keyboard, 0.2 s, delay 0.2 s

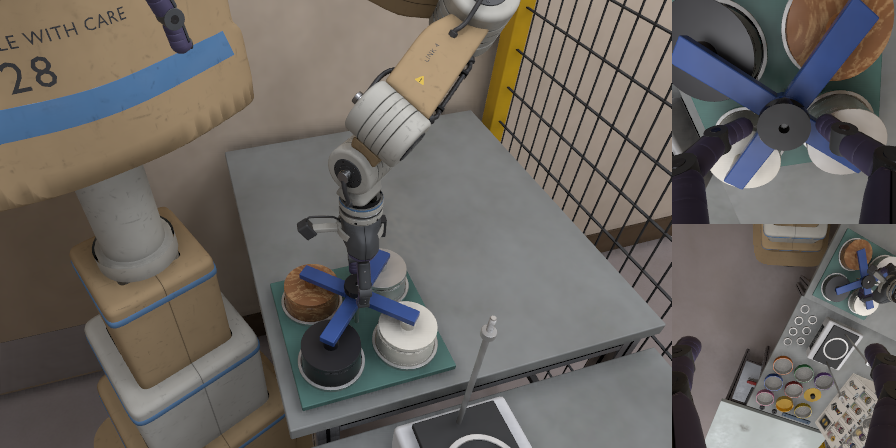R -179 168 342, 0 100 0, 78 0 63, 126, tips 0 -74 146, 0 74 147. L 29 625 524, -1 100 0, -14 0 99, 50, tips 0 34 146, 0 -33 146. Base. Camera 740, -1 69 72, 100 1 0

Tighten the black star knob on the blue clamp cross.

L> x24 thumb 0 -6 -2 index 0 9 -2
